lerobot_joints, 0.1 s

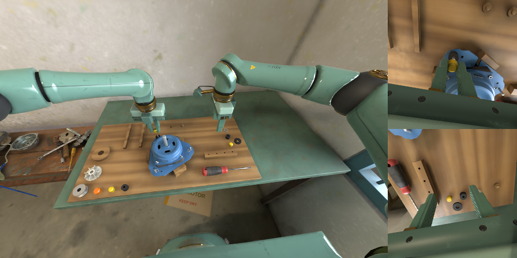R joints 98 33 -92 96 -124 106 -61, 512 -144 145, -1 1 -100, 100 -1 -1, 58. L joints 106 24 -109 87 123 -88 82, 534 114 113, 1 0 -100, -9 -100 0, 17. Torso joints 290. Base. Camera 162 -9 523, 65 -7 -75, -11 -99 0
{"right_j1.pos": 98.4, "right_j2.pos": 33.0, "right_j3.pos": -91.8, "right_j4.pos": 95.6, "right_j5.pos": -124.0, "right_j6.pos": 106.3, "right_j7.pos": -60.6, "right_grip.pos": 53, "left_j1.pos": 106.2, "left_j2.pos": 23.9, "left_j3.pos": -109.0, "left_j4.pos": 87.1, "left_j5.pos": 123.1, "left_j6.pos": -88.5, "left_j7.pos": 82.2, "left_grip.pos": 16, "t1.pos": 290.4, "forward.pos": 0.0, "left.pos": 0.0, "turn_left.pos": 0.0}

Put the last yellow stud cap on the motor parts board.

{"right_j1.pos": 98.4, "right_j2.pos": 32.9, "right_j3.pos": -91.8, "right_j4.pos": 95.5, "right_j5.pos": -124.0, "right_j6.pos": 106.3, "right_j7.pos": -60.6, "right_grip.pos": 53, "left_j1.pos": 105.7, "left_j2.pos": 24.2, "left_j3.pos": -108.1, "left_j4.pos": 81.8, "left_j5.pos": 124.7, "left_j6.pos": -90.3, "left_j7.pos": 77.7, "left_grip.pos": 0, "t1.pos": 290.3, "forward.pos": 0.3, "left.pos": -0.2, "turn_left.pos": 0.0}
